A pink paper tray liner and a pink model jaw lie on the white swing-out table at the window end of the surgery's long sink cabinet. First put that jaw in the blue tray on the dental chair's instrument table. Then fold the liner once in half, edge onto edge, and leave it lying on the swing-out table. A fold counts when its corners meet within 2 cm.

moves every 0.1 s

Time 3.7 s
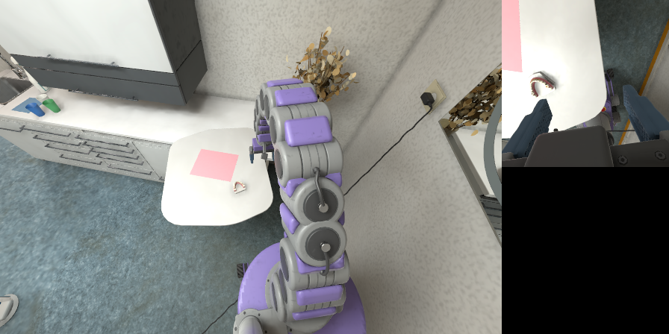C556 R513685379500600500599500515094e518574344 E492556

R501499499
R498500498500503500500
R495502497500507500500
R491505496500511500500
R488507495500514500500
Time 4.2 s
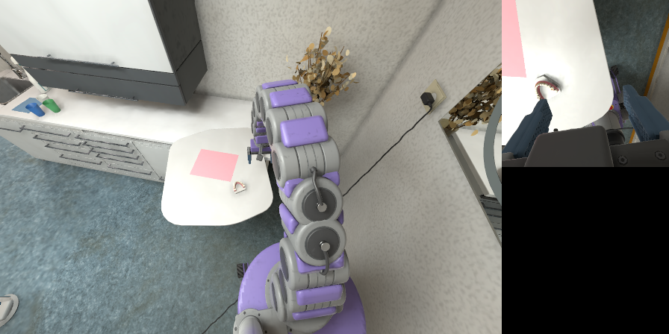C556 R510687378500600499600500503094e515575344 E492556

R486507494500516500500
R485507493500517501500
R485507493501516501500
R485507494501516500500
R485508494500517500500
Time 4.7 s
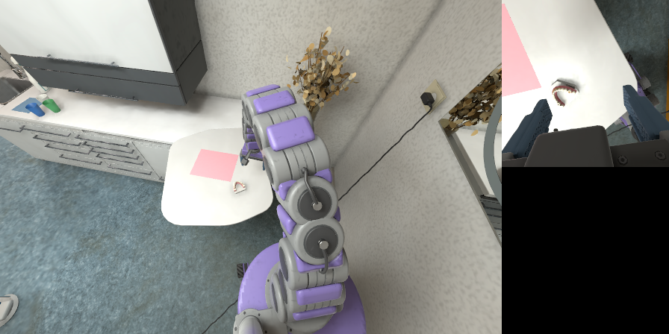C556 R502692375500600500596500471094e507578343 E492556

R485508494500517500500
R486508494500516500500
R486507494500516501500
R486507494500517501500
R486508493500517500500
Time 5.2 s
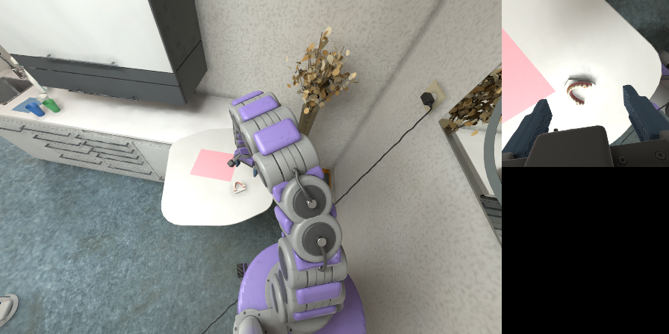C556 R494697372500600500582500442094e499582342 E492556

R486508493500517500500
R486508493500517501500
R486508493500516501500
R486508493500516500500
R486508494500516500500
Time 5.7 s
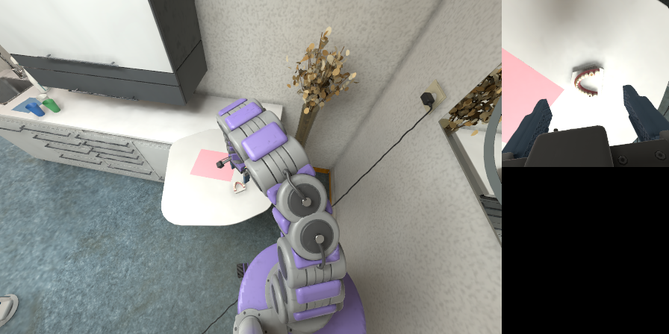C556 R486703369501600500559499420094e491587340 E492556

R486507494500516501500
R489505495501513501500
R492503496501509500500
R496501498500506500500
hold
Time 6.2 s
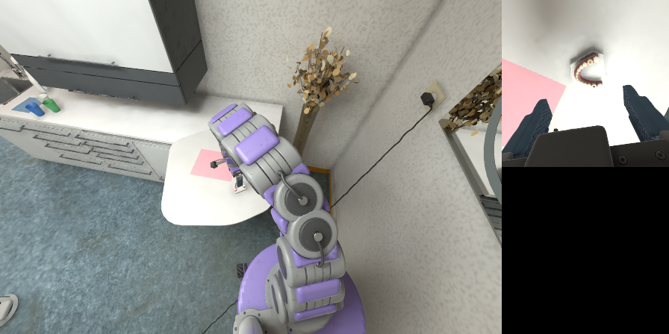C556 R481706367500600500543500410094e486590338 E492556

hold
hold
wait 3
R502497499
hold
hold
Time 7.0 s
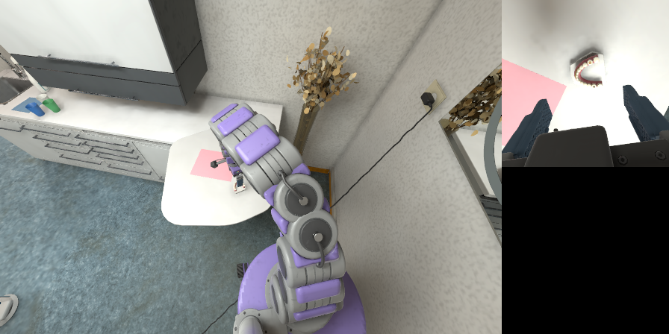C556 R481705367500600500543500410094e486590338 E492556

hold
R504510498
R506523497
R506530498
R505531497
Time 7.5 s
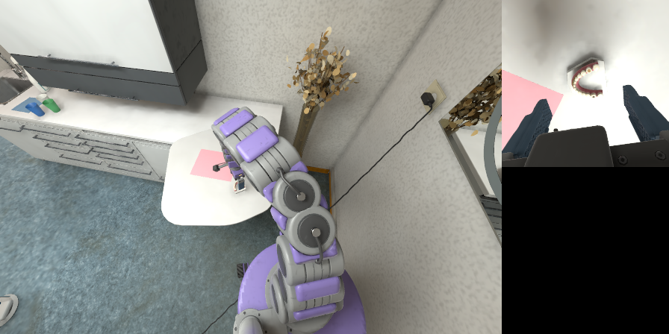C556 R483714367500600500543500410094e487597341 E492556

R504528497
R502524499
R501519499
R502515498
R502509498
